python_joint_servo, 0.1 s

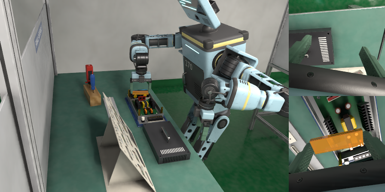R joints 95 25 -90 108 84 -89 4, 393 -60 138, -1 1 -100, -98 18 1, 96. L joints 122 102 -107 133 88 -94 13, 263 451 184, 1 1 -100, 31 95 1, 96. Torso joints 500. Base. Camera 792 1216 806, -28 -84 -46, -96 29 6
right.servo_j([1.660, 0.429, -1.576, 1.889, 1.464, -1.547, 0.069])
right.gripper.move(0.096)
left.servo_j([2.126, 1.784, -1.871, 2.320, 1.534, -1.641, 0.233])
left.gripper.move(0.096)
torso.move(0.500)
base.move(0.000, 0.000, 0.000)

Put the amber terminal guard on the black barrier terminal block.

right.servo_j([1.662, 0.290, -1.567, 1.852, 1.465, -1.567, 0.108])
right.gripper.move(0.086)
left.servo_j([2.126, 1.785, -1.871, 2.320, 1.534, -1.640, 0.232])
